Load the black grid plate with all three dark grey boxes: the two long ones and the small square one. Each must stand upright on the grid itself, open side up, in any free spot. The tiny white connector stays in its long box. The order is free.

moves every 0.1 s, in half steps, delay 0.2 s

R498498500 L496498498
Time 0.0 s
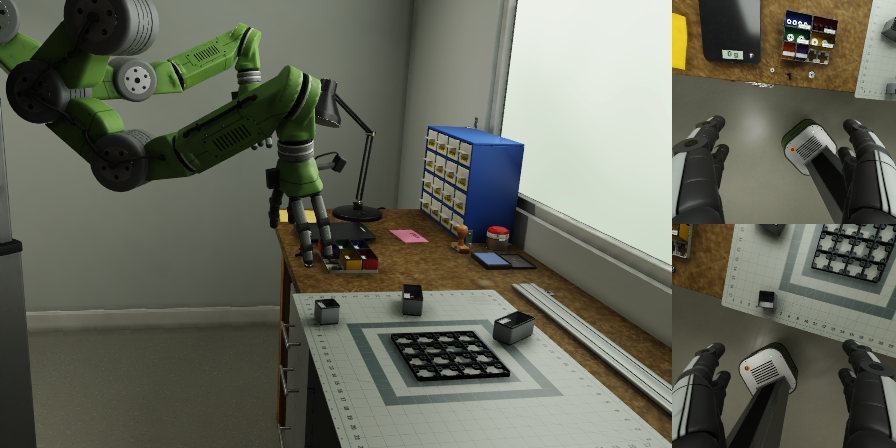C515 R485574515507598521547515413126t518426647i518574647m482574647r482426647e411544513 L450554651516598491525487404126t518574647i518426647m482426647r482574647e381516612

hold
R498502496498498500500
R497506492494496499500
R497510490490494499500
R499514486486490499500
R500518482482486500500
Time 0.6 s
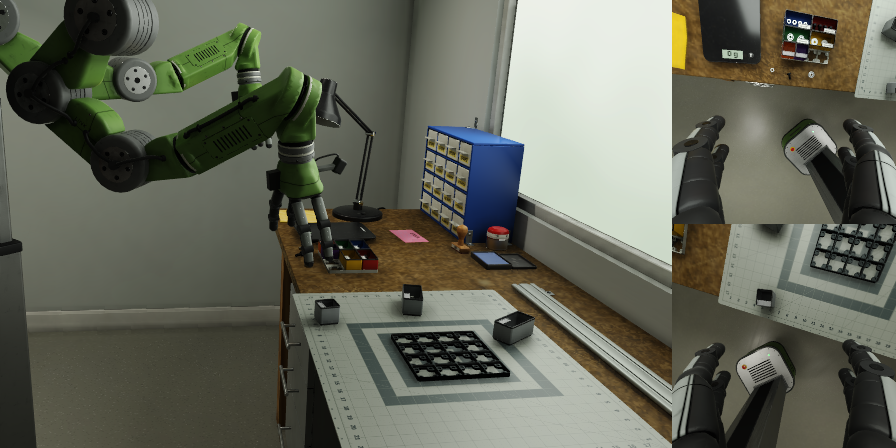C515 R485575514506598517549512414126t518426647i518574647m482574647r482426647e411544513 L450554651516598491525487404126t518574647i518426647m482426647r482574647e381516612

R500522478478484498500
R500524474474482498500
R501524470470478501500
R503522466466474501500
R504520461460470502500
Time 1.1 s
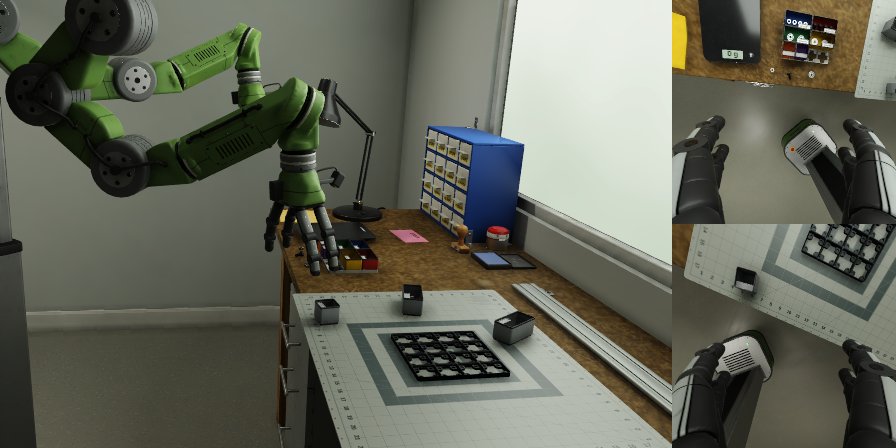C515 R486582507505600497562495422126t518426647i518574647m482574647r482426647e411546513 L450554651516598491525487404126t518574647i518426647m482426647r482574647e381516612

R504516457456468504500
R506510457452466506500
R506506455449462509500
R506500453445458513500
R504494453440456522500
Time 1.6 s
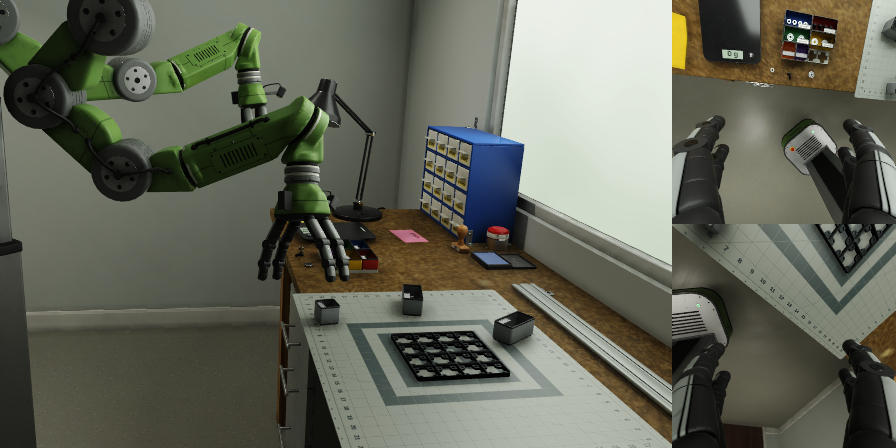C515 R488585495507592460583473451126t518426647i518574647m482574647r482426647e410548514 L450554651516598491525487404126t518574647i518426647m482426647r482574647e381516612

R498492452435454532500
R491490451432452544500
R483490451429452561500
R496500496498500502500
hold
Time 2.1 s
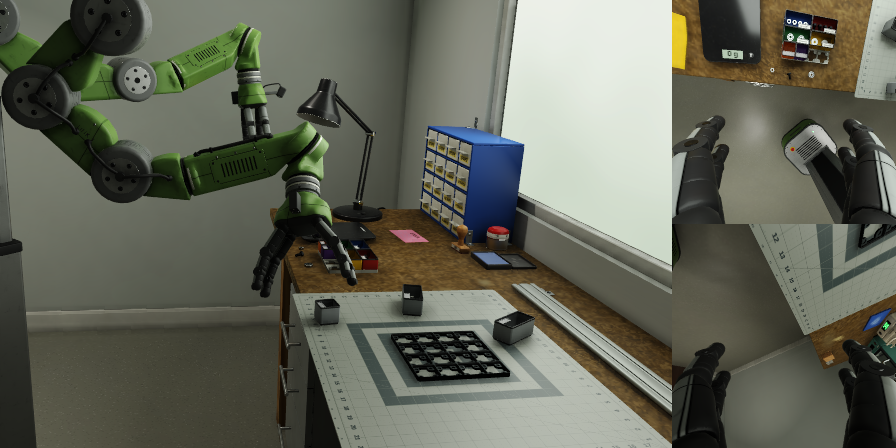C515 R489584487508575434595474482126t518426647i518574647m482574647r482426647e409549514 L450554651516598491525487404126t518574647i518426647m482426647r482574647e381516612

hold
hold
hold
R514490495496494498500t500505500i500495500m500495500r500505500
R531484489490488497500t500511500i500490500m500490500r500510500
R545478486486484495500t500503501i500496501m500496501r500504501
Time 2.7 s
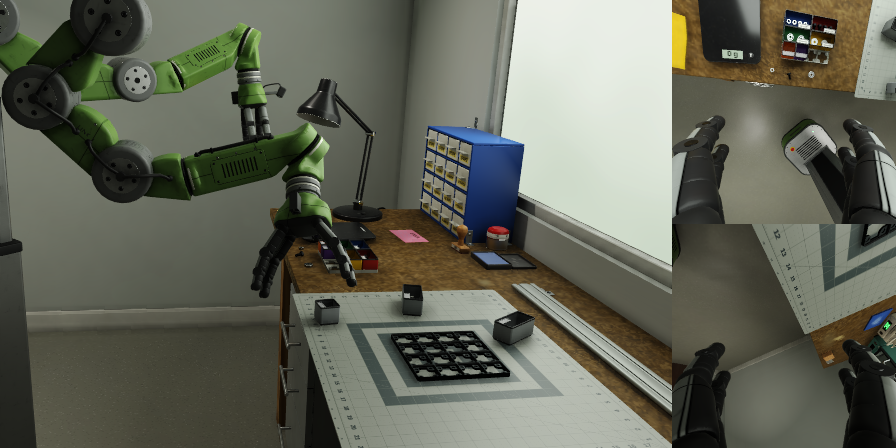C515 R491583486509572432596474486124t518430647i518570647m482570647r482430647e410549514 L450554651516598491525487404126t518574647i518426647m482426647r482574647e381516612

R553476485482480496500t500505501i500491502m500491502r500509502
R565468484478476496500t500501499i500497499m500497499r500503499
R575462485475474494500i500499499m500499499r500502499
R581458488473472494500t500502499i500501498m500501498r500499498
R582458492473470494500t500502501i500497501m500497501r500503501
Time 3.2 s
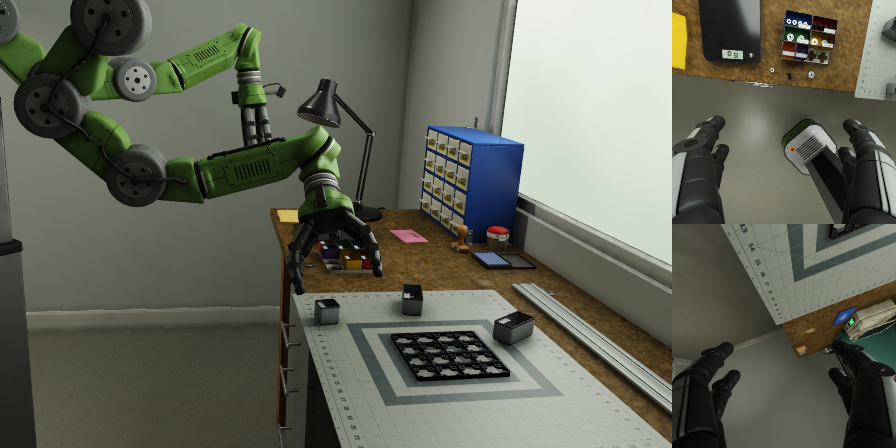C515 R506576482523560424596471507111t518435647i518563647m482563647r482438647e416551515 L450554651516598491525487404126t518574647i518426647m482426647r482574647e381516612

R582456498473470494500t500501500i500499500m500499500r500500499
R583454502473470492500
R583454508473470492500r500499499e529498505
R582454515473470492500r500499500e529496505
R582454521471468495500e529496507
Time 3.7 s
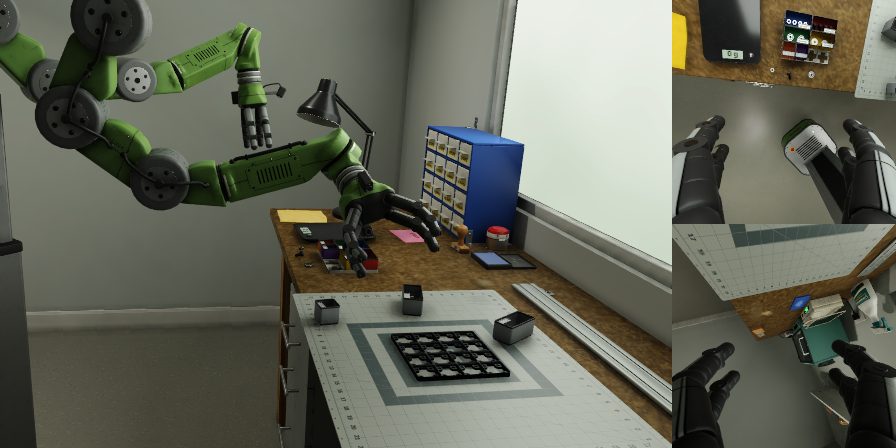C515 R531564482547538420588473540109t518437647i518562647m482562647r482438646e425551517 L450554651516598491525487404126t518574647i518426647m482426647r482574647e381516612

R580454523471468495500
R579454527473468492500
R575454533473470492500
R574456537473470494500
R572458542473470494500
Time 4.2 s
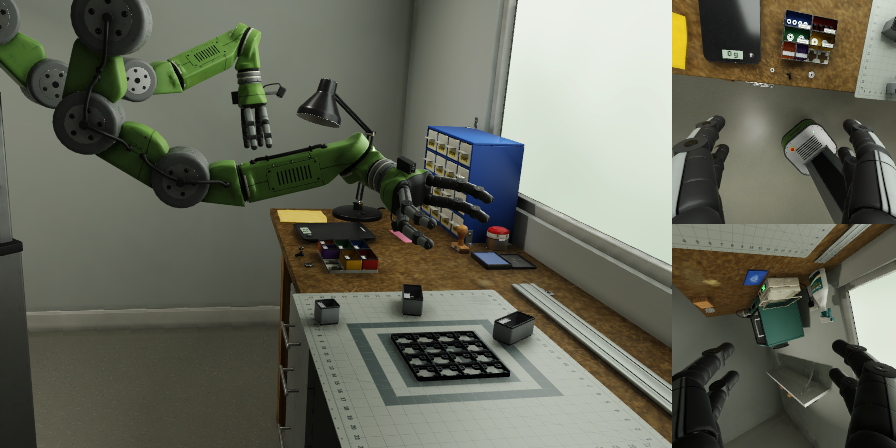C515 R551553488566518428575481564109t518437646i518562647m482562647r482437646e434550519 L450554651516598491525487404126t518574647i518426647m482426647r482574647e381516612

R570458546473468492500
R567460550473468492500
R565462554473468494500
R561464557473470494500
R558464561473470492500
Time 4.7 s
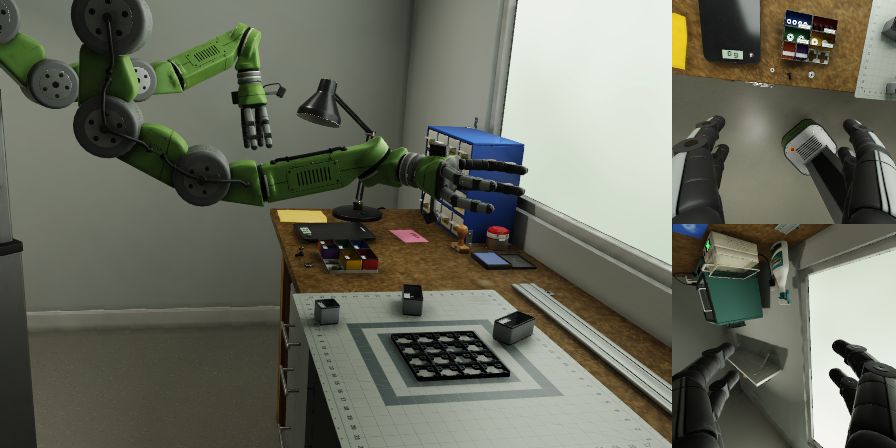C515 R571543501584500445555496583109t518437646i518562647m482562647r482437646e442549520 L450554651516598491525487404126t518574647i518426647m482426647r482574647e381516612

R554468563473470492500
R546474558477472494500
R537478549482476496500
R528482542484480497500
R519486534486484497500
